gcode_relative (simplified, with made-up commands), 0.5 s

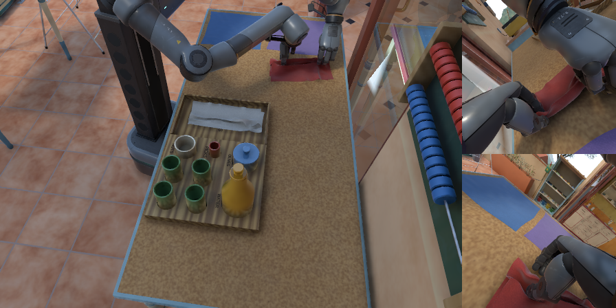R 522 100 19, 0 -1 -100, -25 97 -1, 26, tips 17 13 124, 24 56 125, 6 56 125, -13 40 67. L 661 136 28, -1 1 -100, -27 96 1, 0, tips 23 -39 124, 24 -55 123, 6 -49 120, -13 -40 67. Base. Camera 736 -952 836, -22 54 -81, 92 39 0

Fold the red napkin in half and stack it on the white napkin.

T1 G91 G1 X-9.5 Y0.4 Z-0.2 A0.0 B0.0 C0.0 S26.9
